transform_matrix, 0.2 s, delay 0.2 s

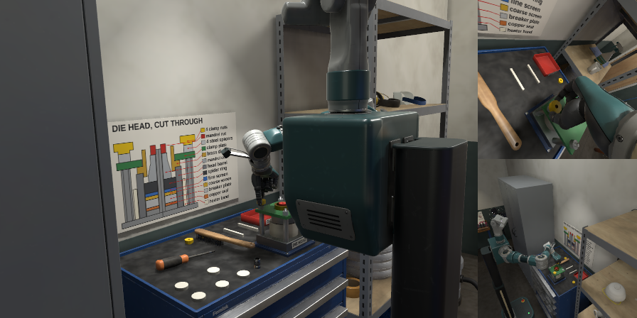R 514 -283 157, 1 1 -100, 47 -88 0, 12, tips 14 28 124, 15 65 125, 6 45 63, -10 42 56, -22 41 51. Base. Camera -296 634 496, 69 -70 -16, -72 -70 -4
matrix: 0.884 0.468 0.010 0.514 0.468 -0.884 0.006 -0.283 0.011 -0.001 -1.000 0.157; gripper: 0.012; thumb: 0.014 0.028 0.124; index: 0.015 0.065 0.125; middle: 0.006 0.045 0.063; ring: -0.010 0.042 0.056; little: -0.022 0.041 0.051
base: 0.000 0.000 0.000

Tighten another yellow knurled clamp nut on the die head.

matrix: 0.931 -0.365 0.001 0.514 -0.365 -0.931 0.006 -0.283 -0.001 -0.006 -1.000 0.156; gripper: 0.000; thumb: 0.017 0.048 0.117; index: 0.018 0.045 0.118; ring: -0.010 0.043 0.056; little: -0.021 0.041 0.051
